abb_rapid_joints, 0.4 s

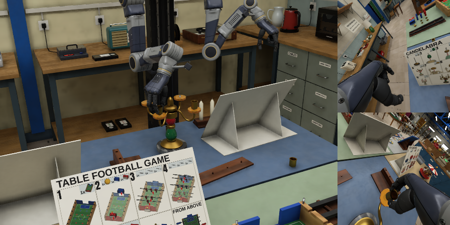R joints -5 17 -4 89 -34 -92 66, 490 -251 237, -1 0 -100, 46 -89 0, 19, tips 13 29 124, 24 64 125, 6 62 124, -10 42 56, -22 42 51. L joints -11 12 68 134 8 -106 -27, 302 401 367, 1 0 -100, -88 -47 -1, 43, tips 15 -7 124, 15 -87 126, 6 -44 74, -10 -40 66, -21 -39 60. Torso joints 836. Base. Camera 1809 -740 811, -85 34 -39, 38 92 -3
T_ROB_R: MoveAbsJ [-5.3,16.5,-4.0,89.4,-33.6,-92.4,65.8], vmax, fine, tool0;
T_ROB_R: g_MoveTo 19.5;
T_ROB_R: Set_thumb [13.4,28.6,123.9];
T_ROB_R: Set_index [23.5,64.1,124.8];
T_ROB_R: Set_middle [5.8,62.0,124.2];
T_ROB_R: Set_ring [-10.4,42.5,55.8];
T_ROB_R: Set_little [-21.9,41.5,51.0];
T_ROB_L: MoveAbsJ [-11.1,11.9,68.3,133.9,8.1,-105.8,-27.3], vmax, fine, tool0;
T_ROB_L: g_MoveTo 42.9;
T_ROB_L: Set_thumb [14.9,-7.2,124.2];
T_ROB_L: Set_index [14.9,-86.6,125.8];
T_ROB_L: Set_middle [6.2,-43.6,74.2];
T_ROB_L: Set_ring [-9.8,-40.3,66.3];
T_ROB_L: Set_little [-21.1,-38.8,59.5];
Set_torso [835.7];
Set_base [0.0,0.0,0.0];

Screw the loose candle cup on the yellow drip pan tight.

T_ROB_R: MoveAbsJ [-10.2,27.9,0.0,74.2,-38.2,-108.3,93.4], vmax, fine, tool0;
T_ROB_R: g_MoveTo 4.4;
T_ROB_R: Set_thumb [19.2,45.5,118.9];
T_ROB_R: Set_index [22.5,57.1,122.3];
T_ROB_R: Set_middle [5.7,58.0,122.2];
T_ROB_R: Set_ring [-10.7,42.8,55.4];
T_ROB_R: Set_little [-21.2,40.6,51.8];
T_ROB_L: MoveAbsJ [-11.2,11.8,68.3,134.0,8.1,-105.9,-27.2], vmax, fine, tool0;
T_ROB_L: Set_thumb [14.9,-6.9,124.3];
T_ROB_L: Set_index [14.9,-86.8,125.8];
T_ROB_L: Set_middle [6.2,-43.6,74.3];
T_ROB_L: Set_ring [-9.9,-40.3,66.3];
T_ROB_L: Set_little [-20.8,-38.9,59.6];
